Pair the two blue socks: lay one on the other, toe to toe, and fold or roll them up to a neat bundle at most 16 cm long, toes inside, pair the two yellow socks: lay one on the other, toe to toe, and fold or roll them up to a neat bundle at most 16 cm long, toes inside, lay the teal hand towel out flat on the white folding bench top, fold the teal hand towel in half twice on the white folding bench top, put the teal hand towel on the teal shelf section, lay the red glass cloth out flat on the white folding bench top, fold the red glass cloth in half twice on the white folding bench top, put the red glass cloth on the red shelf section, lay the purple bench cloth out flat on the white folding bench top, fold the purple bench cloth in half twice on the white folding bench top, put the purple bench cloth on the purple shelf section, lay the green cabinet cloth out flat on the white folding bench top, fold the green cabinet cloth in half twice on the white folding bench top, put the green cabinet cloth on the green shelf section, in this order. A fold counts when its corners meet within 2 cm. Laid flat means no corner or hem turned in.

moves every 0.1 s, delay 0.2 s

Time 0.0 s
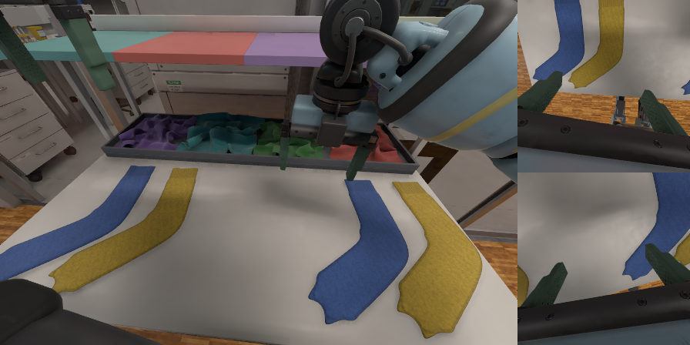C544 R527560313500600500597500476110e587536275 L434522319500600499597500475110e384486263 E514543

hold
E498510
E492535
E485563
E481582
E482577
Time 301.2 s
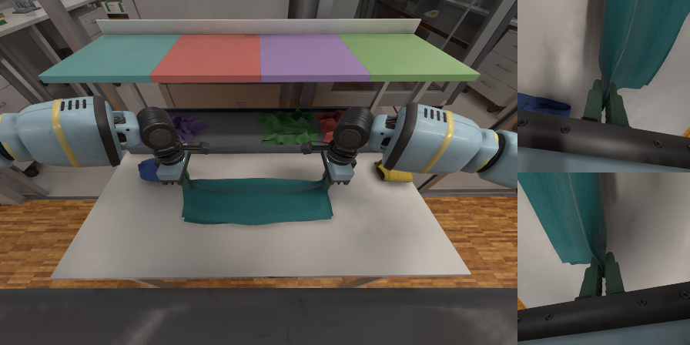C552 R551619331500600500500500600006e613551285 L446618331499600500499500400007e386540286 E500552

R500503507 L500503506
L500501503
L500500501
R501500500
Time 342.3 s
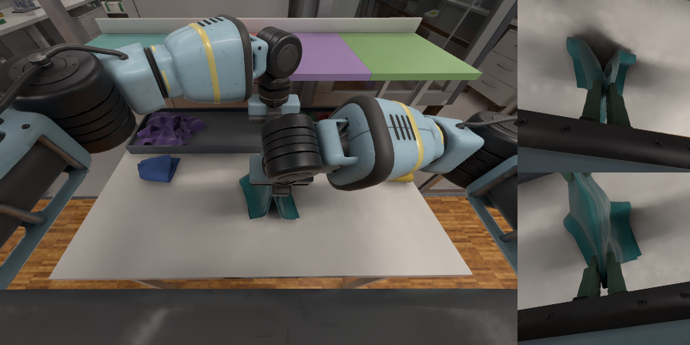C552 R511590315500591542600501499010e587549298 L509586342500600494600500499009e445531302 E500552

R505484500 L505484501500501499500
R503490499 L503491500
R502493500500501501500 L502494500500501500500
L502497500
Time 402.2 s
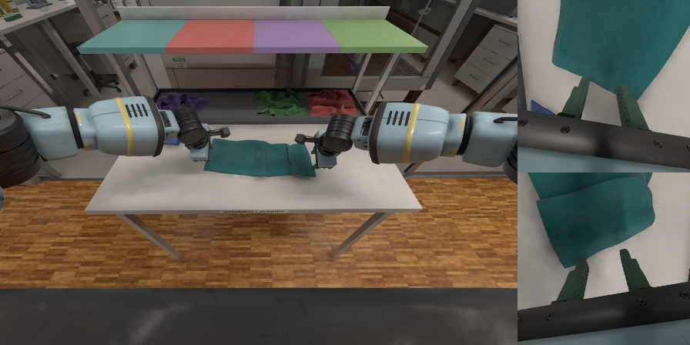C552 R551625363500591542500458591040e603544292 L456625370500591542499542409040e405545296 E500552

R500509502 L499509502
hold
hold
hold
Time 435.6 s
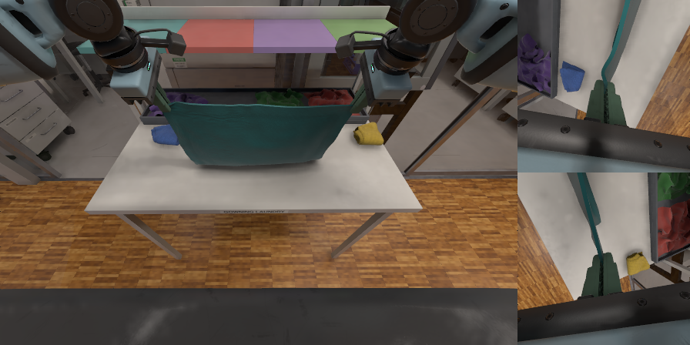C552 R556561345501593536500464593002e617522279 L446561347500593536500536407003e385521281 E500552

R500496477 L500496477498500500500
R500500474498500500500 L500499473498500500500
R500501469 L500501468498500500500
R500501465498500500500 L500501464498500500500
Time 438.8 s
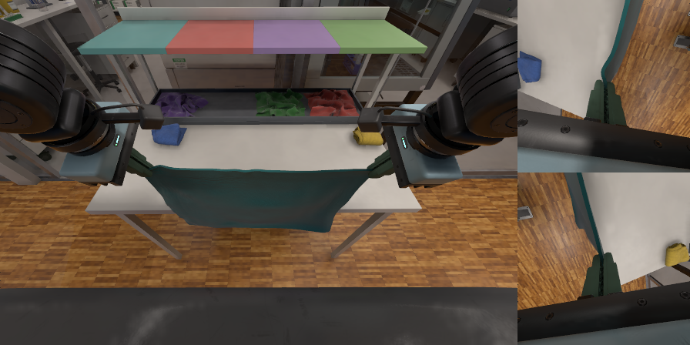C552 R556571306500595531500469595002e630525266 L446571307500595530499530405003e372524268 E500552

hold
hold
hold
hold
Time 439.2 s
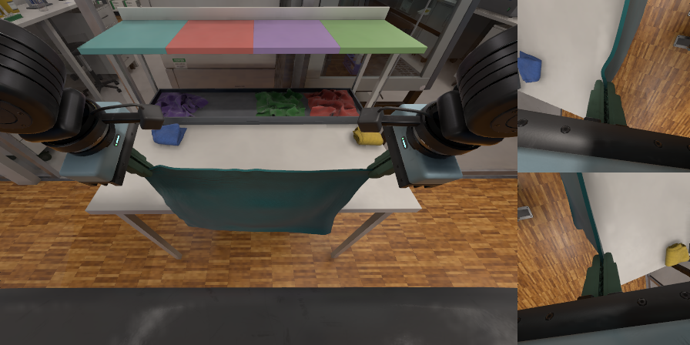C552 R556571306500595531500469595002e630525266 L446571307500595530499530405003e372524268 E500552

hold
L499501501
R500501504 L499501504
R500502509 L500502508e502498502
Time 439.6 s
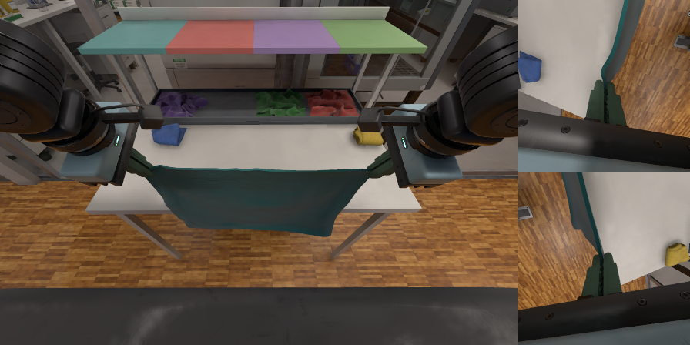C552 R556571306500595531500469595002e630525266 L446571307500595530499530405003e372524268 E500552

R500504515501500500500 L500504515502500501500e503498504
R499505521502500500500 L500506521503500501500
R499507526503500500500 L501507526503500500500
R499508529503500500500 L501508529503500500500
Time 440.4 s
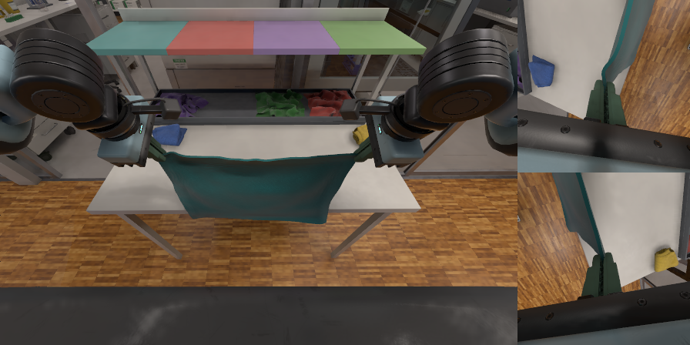C552 R556576322501594535500465594002e626528272 L446576322499594535499535406003e375527273 E500552

R500511528504500500500e494506508 L500511529504500500500
R500512530504500501500 L500511531504500500500
R501516530504500501500 L500515530504500500500
R501515529504500500500 L499515530504500500500
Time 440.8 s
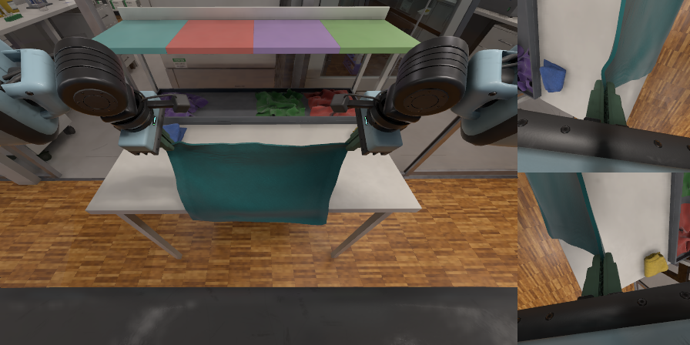C552 R556580334501592540500460592002e624530275 L447580335499592540499540408003e378528277 E500552

R500513528504500500500 L500513529504500500500
R500513527504500500500 L500513527504500500500
R500513525504500500500 L500513525504500500500
R501512524503500500500 L500513524503500500500
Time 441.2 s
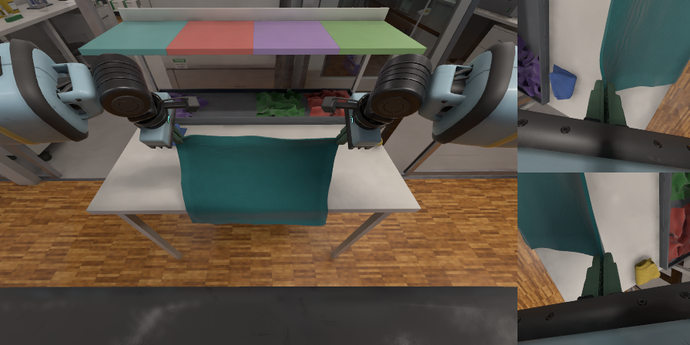C552 R556587347500589545501455589002e620534279 L447586348499590544499544410003e382532281 E500552

R500512524503500500500e491504509 L500513524503500500500
R500513524503500500500e490504509 L500513524503500500500e509506508
R500513524503500500500 L500513522503500500500e509504508
R500510523503500500500 L500510522503500500500e509504507
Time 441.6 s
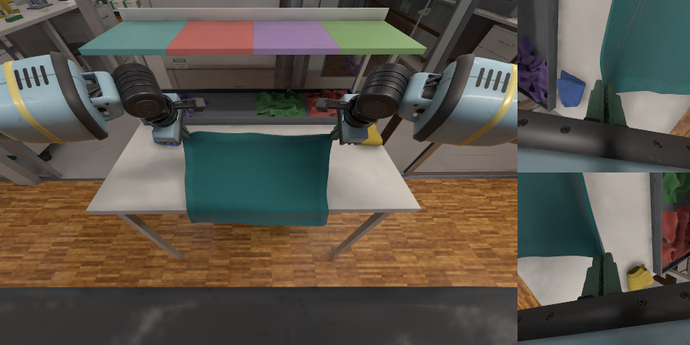C552 R556592357500587548501452587002e617536283 L447592358499588548499548412003e385536285 E500551

R500513519502500500500 L499513518502500500500e508508506
R500507517 L499507517
R500508511501500500500 L500508511502500500500
R501506507501501500500 L501505507
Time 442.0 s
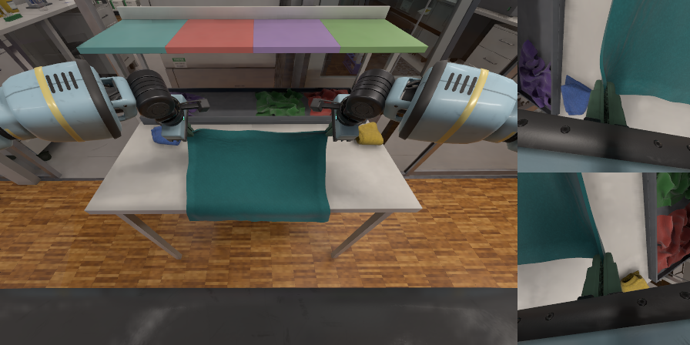C552 R556596367500586551500449586002e612539286 L447596367499586551499551414003e389538288 E500552

L500501504
R500500501501500500500
hold
hold
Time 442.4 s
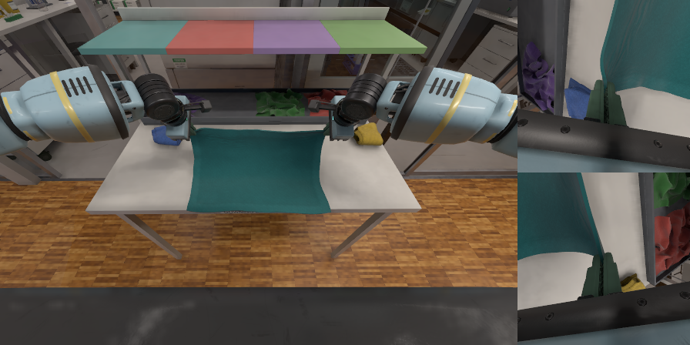C552 R556599371500585552501448585002e610541288 L447599371499585553499553415003e391539289 E500552

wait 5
R500499503 L500500503
R500498506 L500500506
R501497509 L501500509
R501497511 L501500512
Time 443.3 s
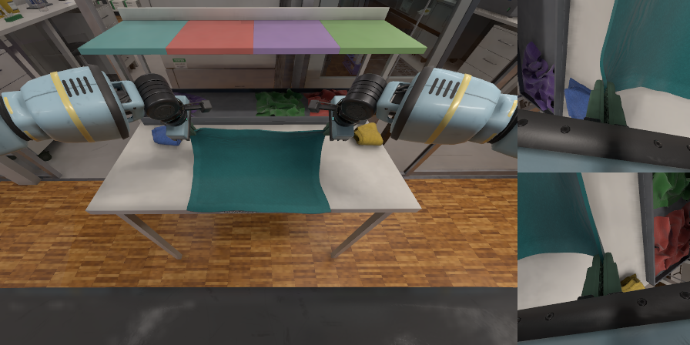C552 R556599371500585553501447585002e610541288 L447599372499585552499552415003e392540290 E500552

R501497511 L500499511501501500500
R501498508 L500499507
R501499501501500499500 L500499500502500500500
R500500494502500499500 L500500494
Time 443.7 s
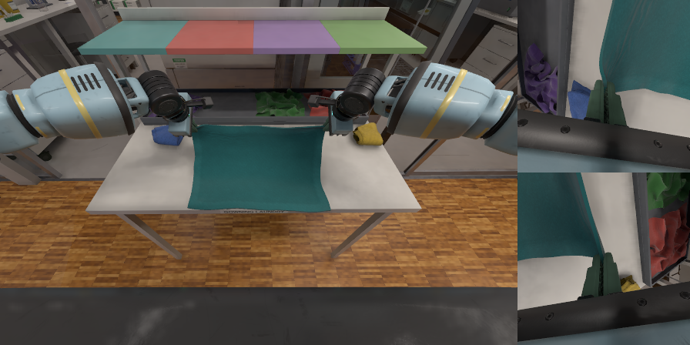C552 R557598375500585553501447585002e608541289 L447599376500585553499553415003e394540291 E500552

R500500487503500500500 L500500488503500500500
R501500483504500500500 L500500484504500500500
R501501480504500500500 L499501480504500500500
R500501478504500500500e515498489 L500501478504500500500e485498490
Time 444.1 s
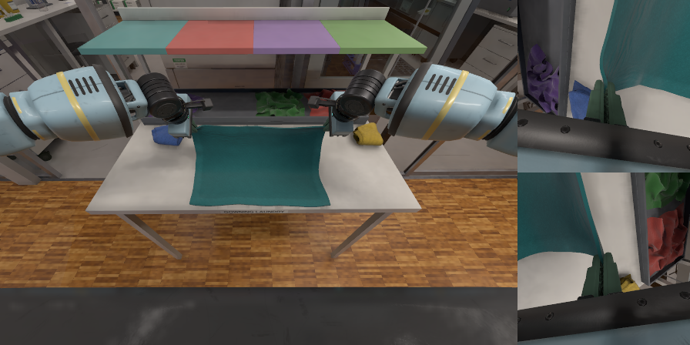C552 R557598373501584555500445584002e610541288 L447599374500584555499555416003e392540290 E500552

R500502479504500500500 L500501479504500500500
R500502481504500500500 L499502481504500500500
R500503482504500500500 L499504482504500500500
R500505482504500500500 L500506482504500500500
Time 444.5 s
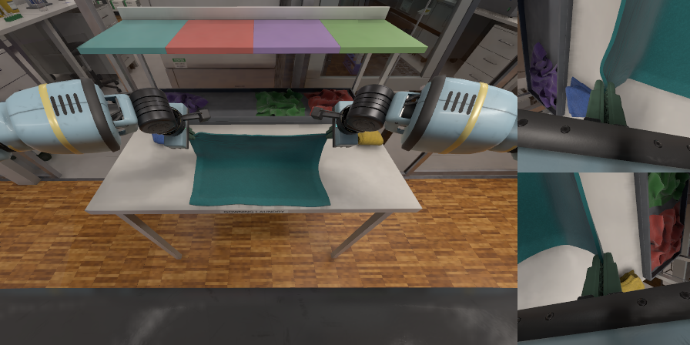C552 R557598364501580560500440580002e616540284 L447599365500580560499560420003e386540286 E500552

R500508483504500500500 L500508483504500500500
R500511483504500500500 L500510482504500500500
R500513482504500500500 L500513482504500500500
R500513483504500500500 L501513483504500500500
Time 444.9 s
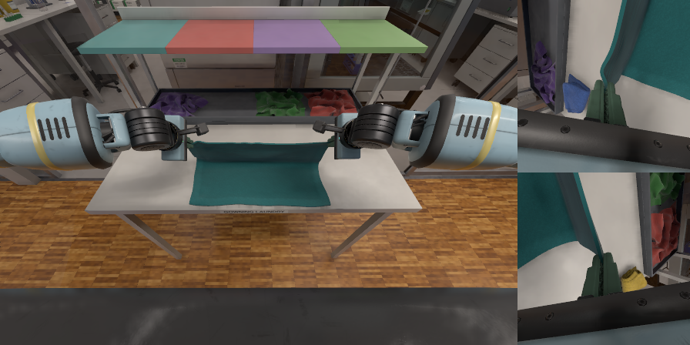C552 R557600357501576565500435576002e620542280 L447601357500576565499565424003e382542282 E500552

R500512485504500500500 L500512486504500500500
R500510488503500500500 L500510488503500500500
R500508491502500500500 L500509491502500500500
R500505494 L500505494e499501499
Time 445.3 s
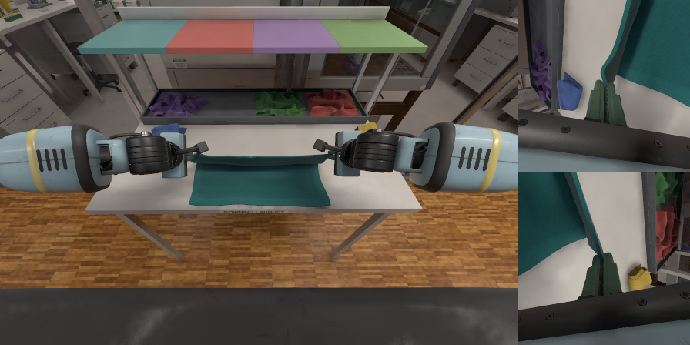C552 R557605349501572569500431572002e623547277 L447606350500572569499569428003e379546279 E500552

R501503497501500500500 L500503497501500500500e500499500
hold
R500501500
L499500500
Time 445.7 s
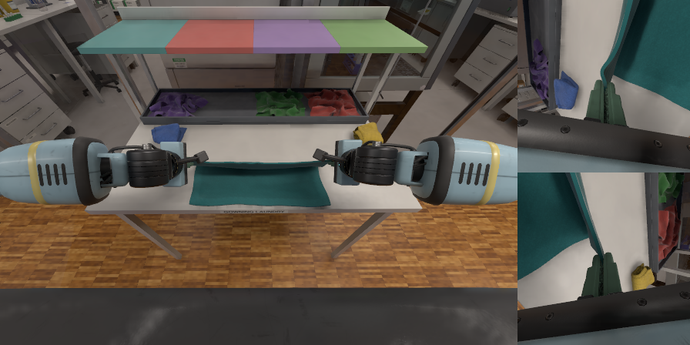C552 R557608346501571570500430571002e624549276 L447609347500571571499571429003e378548279 E500552

hold
R500499500
hold
hold
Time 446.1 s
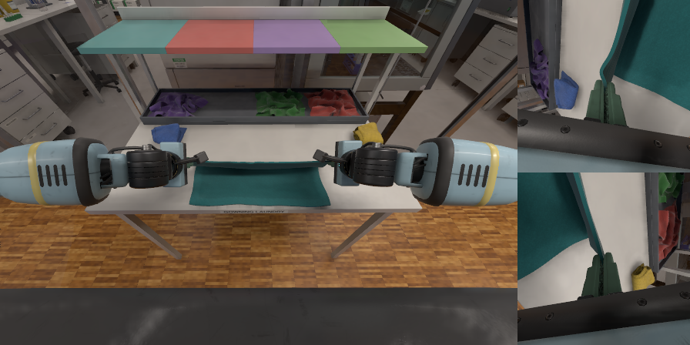C552 R557608346500571571500429571002e624549276 L447609347500571571499571429003e378548278 E500552

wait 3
R500500497 L500500497
R500501492501500500500e502498498 L500500494501499500500
R500502487503500500500 L499500490502499500500
R500502484503500500500 L499500488503500500500
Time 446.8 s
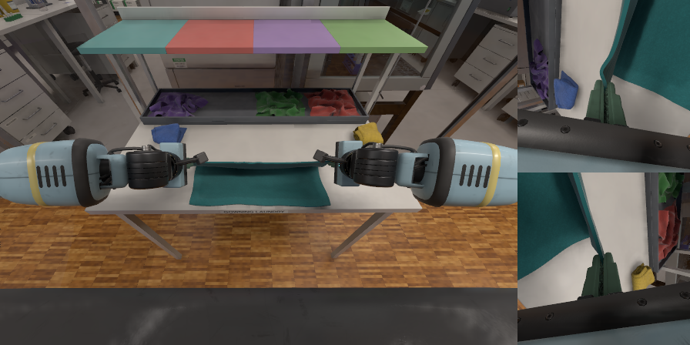C552 R557608345500571571500429571002e624549275 L447609346500571571499571429003e378548278 E500552

R500503483503500500500 L500501487503500500500
R500503484503500500500 L500501487503500500500
R500506486503500500500 L500503487503500501500
R500509488 L499506488
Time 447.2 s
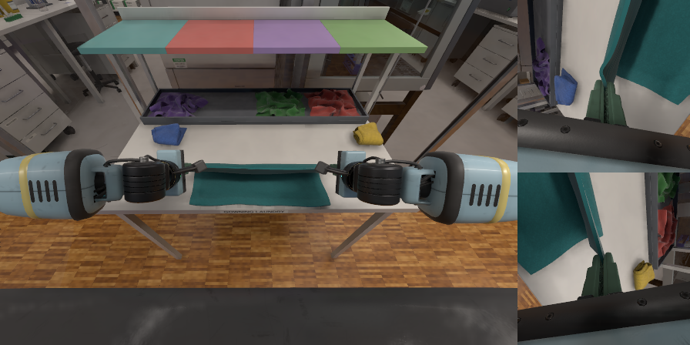C552 R557609339500568574500426568002e626550273 L447609341500568573500573432003e376549277 E500552

R501512488502500500500 L500511488502500500500
R501514488503500499500 L500514488503500500500
R500516488503501500500 L500517488503500500500
R499517489502500500500 L500517489503500500500
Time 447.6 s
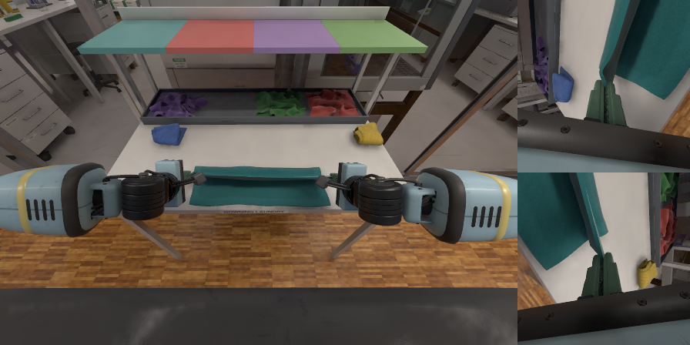C552 R557613333500565576500424565002e627553271 L447613336500565576499576435003e375552275 E500552

R500516490502500500500e499508499 L500516490e501509499
R500514492502500500500 L500514491502500500500e502507500
R500510494 L500511494
R500507496501500500500 L500508496
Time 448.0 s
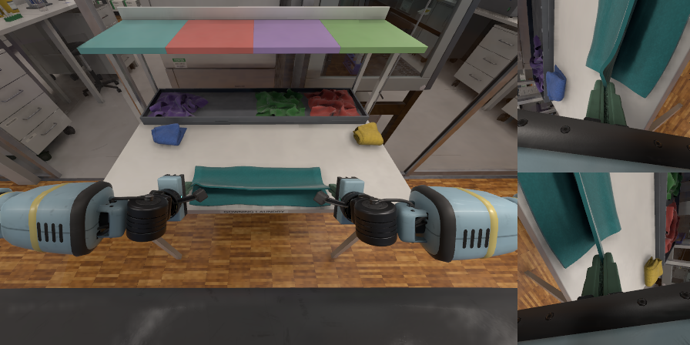C552 R557620329501562578500422562002e627558270 L447620331500563578499578437003e375557274 E500552

R500503498 L500504499
hold
L500500500
hold
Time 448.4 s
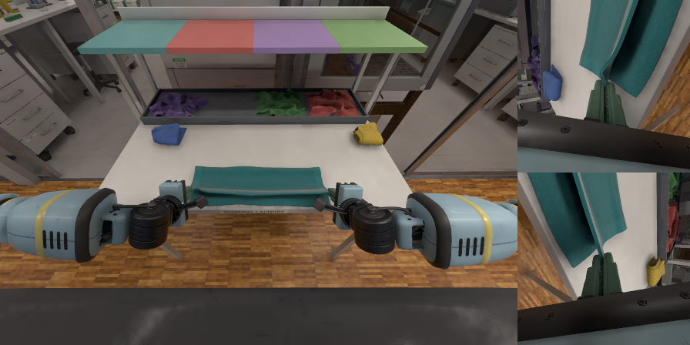C552 R556622327501561579500421561002e627560270 L447623330500562578499578438003e376559273 E500552

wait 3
R501502499 L500502499501500500500
R502505498501500500500 L500504498502499500500
R502508496503500500500 L501508497503499500500
R502510495504500500500 L501510496503500500500
R503511495504500499500 L500511495504500500500
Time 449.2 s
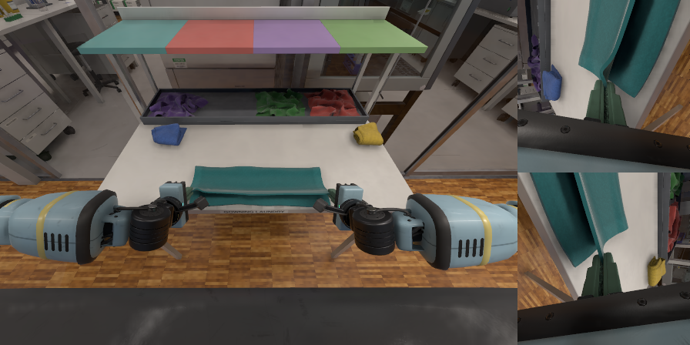C552 R557623327500561579500421561002e627561269 L447623329500561579499579439003e376560273 E500552

R503510495503500499500 L500510496504500500500
R502508495502500500500 L501509497
R502506497 L501506498502500500500
R501503498501501500500
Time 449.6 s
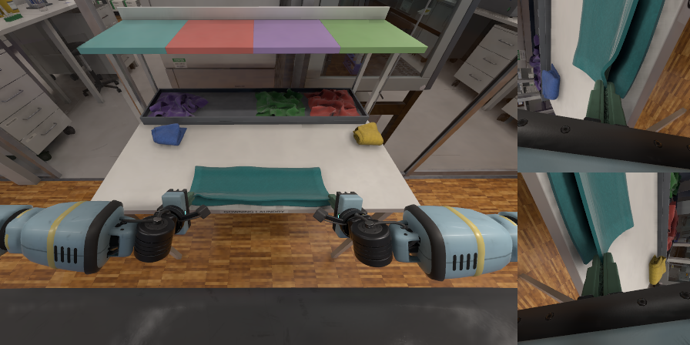C552 R558628325501557582500418557002e627564268 L447628327500557582499582443003e377565273 E500552

L500501499
R500500500
hold
hold
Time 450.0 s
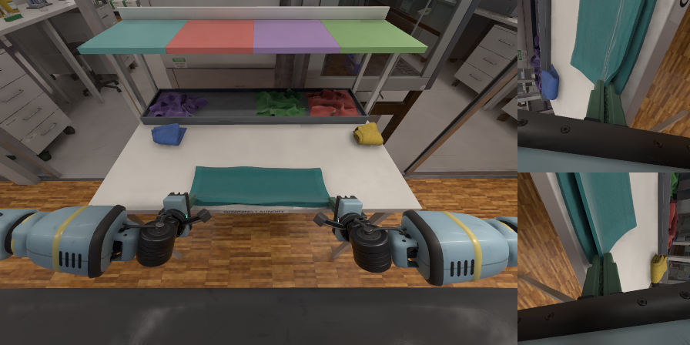C552 R558629324501556583500417556002e627566267 L447629327500556583499583444003e377566273 E500552

R500499501500500500514 L499499501500500500515
R500498502500500500515 L499497502
R500496503 L499496504
R501496502500499500509 L500497503499500500509
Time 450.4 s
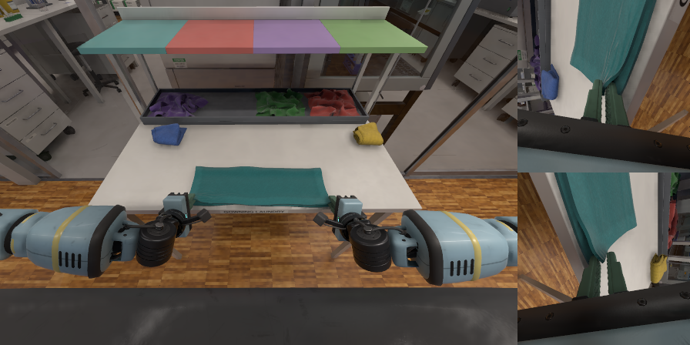C552 R558629324501556583500417556017e627566267 L447629327500556583499583444014e377566273 E500552

R500495503 L499496503
R500497502 L499498502
R500497499 L500498499
R500498496 L500498495
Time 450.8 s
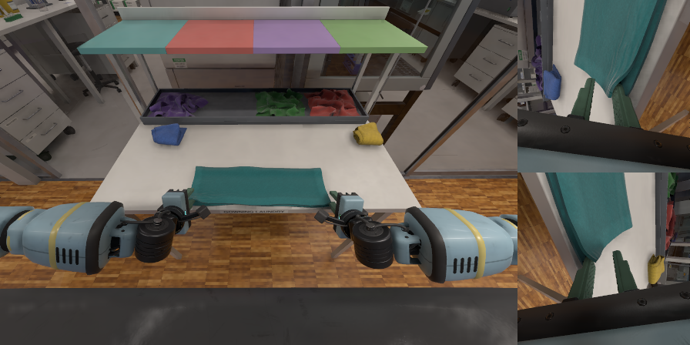C552 R558627325500556583500417556026e627565267 L447627328500556583499583444026e377565273 E500552

R500499492 L500498490
R500499489500500500503 L500498488500500500503
R500499488 L500499487e498499498
R500500489 L501499487500500500503
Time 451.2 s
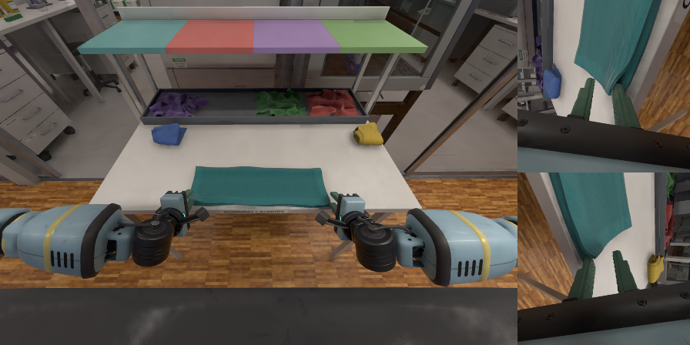C552 R558626323500556583500417556028e628565267 L447627325500556583500583444026e376565272 E500552

R500500491 L501499490
R500500494 L500501492
R500500497 L500500496
hold
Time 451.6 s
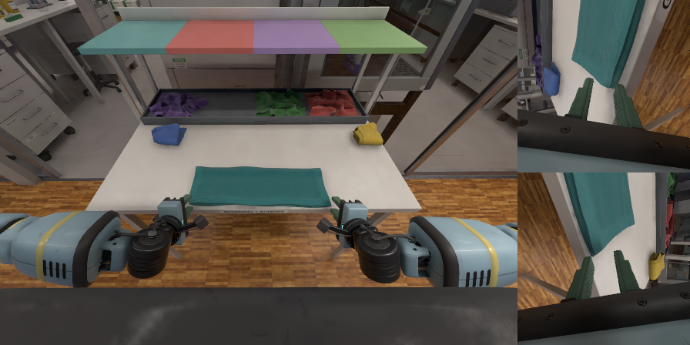C552 R558626318500556583500417556029e629566265 L447626321500556583500583444030e375566271 E500552

hold
hold
R499498500499500500505 L500498500498500500505
R497495499497500500510e499493505 L501495499496500500509
R494492499493500500500 L502492498493500500500
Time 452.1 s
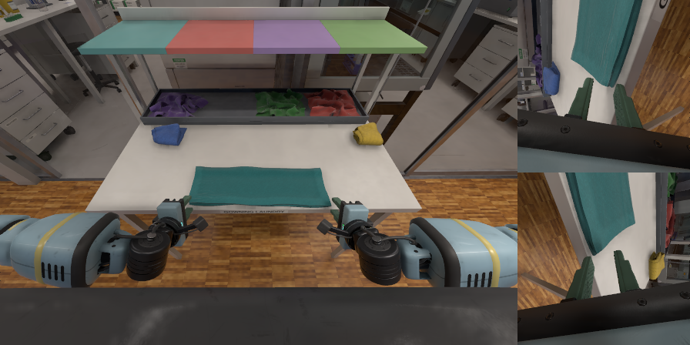C552 R558627318500556583500417556029e629566265 L447626320500556583500583444030e375566271 E500552

R492490499490501500504 L503490498491500500504
R491489498488501500500 L503489498488500500500
R489489497487500500505 L504488497487500500505
R488490497486500501500 L504489497486500500500
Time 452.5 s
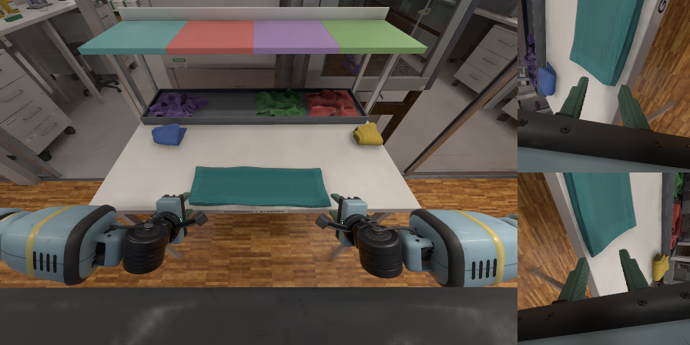C552 R556624318501563577500423563043e628562268 L448623319500564577499577436043e375562272 E500552

R488492497485500501504 L504493496485501500505e502482507
R487496498486500500500 L504496497486500500500e503484508
R487499498486500500505 L505500497486500500505e505488508
R485502498484500500500 L506502498484500500500
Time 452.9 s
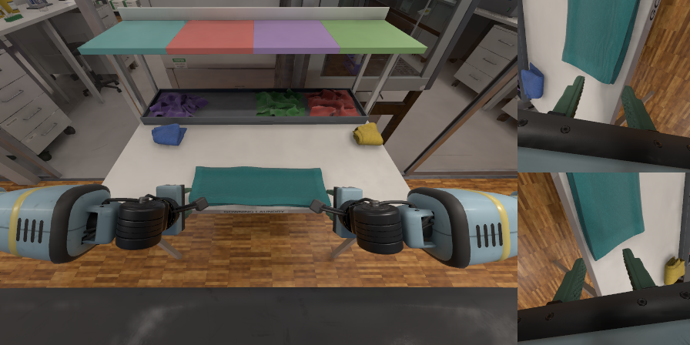C552 R551619316500578563501437578052e625557273 L449619318500578562499562422053e375555274 E500552

R483503499483500500505 L506503499483500500504
R481504500482500500500 L506504499482500500500
R480503501481500500505 L507503499481500500505
R480503500481500500500e478494519 L507503500481500500500
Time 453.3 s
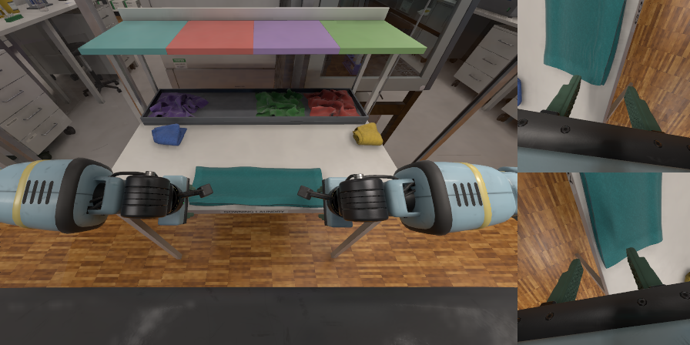C552 R545620316500590544501456590062e619554280 L452620317500590543499543410062e378551278 E500552

R481502500482500500505 L507503500482500500505
R483502501483500500500 L506502500483500500500
R486501502486500501505 L505501500486500500505e512497510
R489501501490500501500 L504502500490500500500e509497507
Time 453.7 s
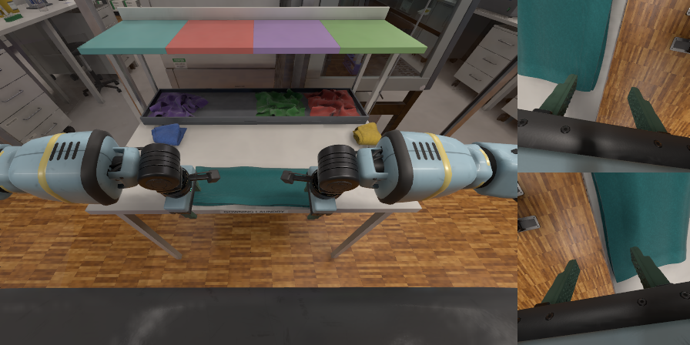C552 R536621316500599517501483599072e610552288 L455621317499599516499516401072e383549283 E500552

R493501500494500500500 L503501500494500500500
R496501500497500500500 L501500500497500500500
hold
hold
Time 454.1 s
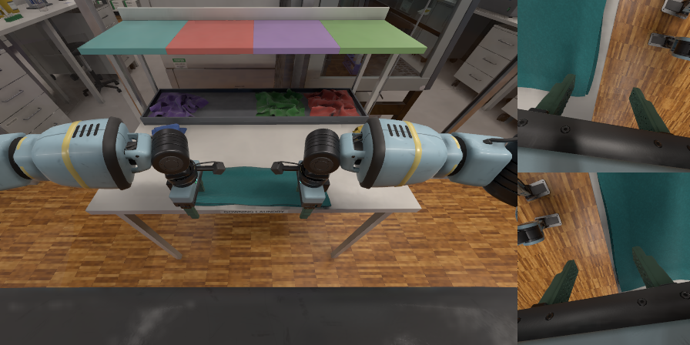C552 R531622317500600501501499600077e604553291 L456622317500600501499501400077e387548286 E500552

hold
B504499500
B516496499
B531492499
B541489499
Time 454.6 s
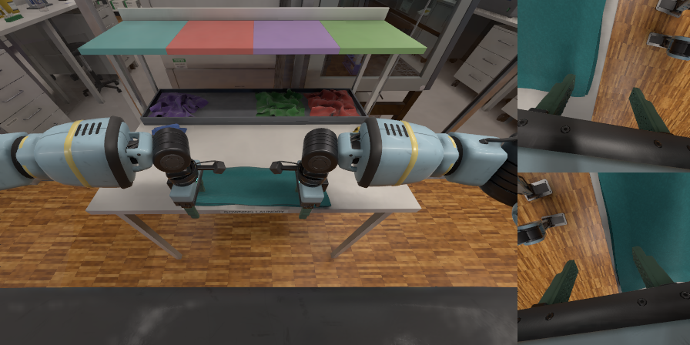C552 R531622317500600500501500600077e603553292 L457622317499600500499500400077e388548287 E500552

B542488499
B533491499
L500499497 B516495499
hold
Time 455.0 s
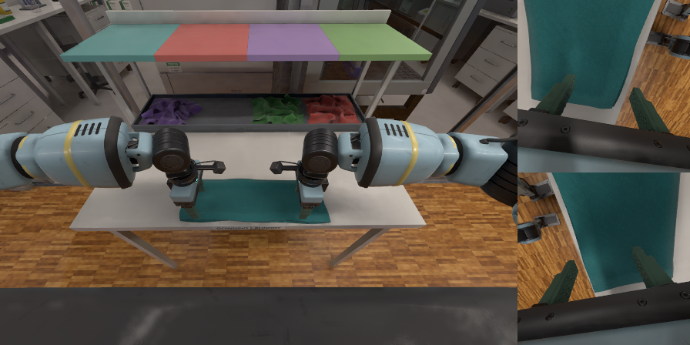C552 R531622316500600500501500600077e603553291 L456622317499600500499500400077e387548285 E500552

hold
hold
hold
hold
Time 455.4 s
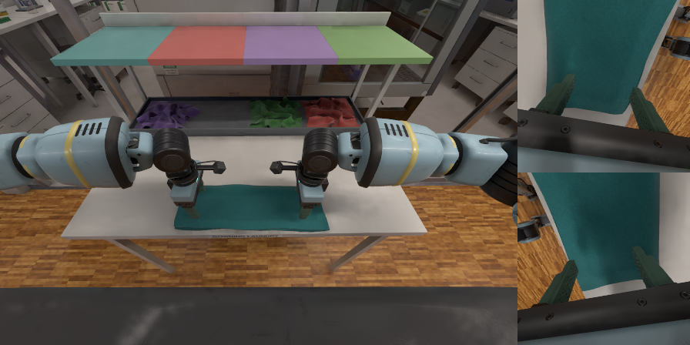C552 R531622317500600500501500600077e603553292 L457622317499600500499500400077e388548287 E500552

hold
R500499499
hold
hold
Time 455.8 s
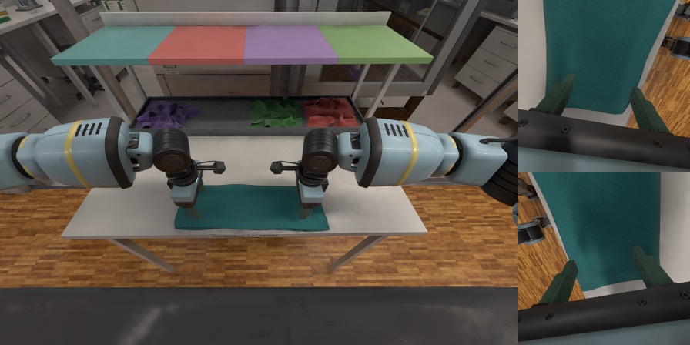C552 R531622317500600500501500600077e603553291 L457622317499600500499500400077e388548287 E500552

R500504500 L500504500
R499508500 L500508500
R499513500 L499513499
R499516501 L499516500
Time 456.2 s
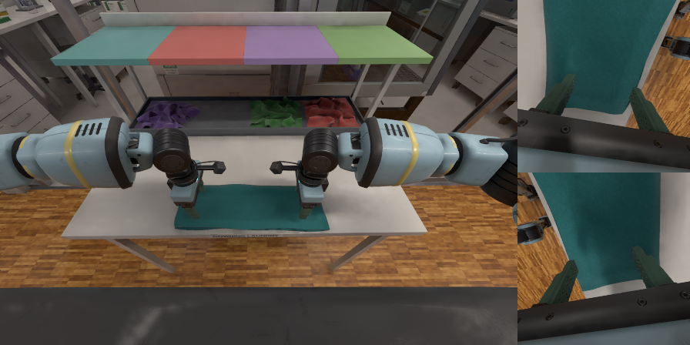C552 R531622317500600500501500600077e603553291 L457622317499600500499500400077e388549287 E500552

R498518501 L499519500500499500500
R498518500 L499518500
R498514500500499499500 L499514499
R499510500 L499509499
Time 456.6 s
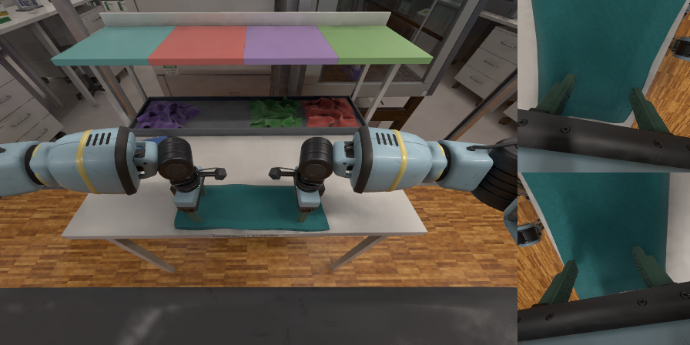C552 R530629317500600500501500600077e602557292 L456629317499600500499500400077e388552287 E500552

R499505500500500500500 L499506499
hold
R500504500
hold
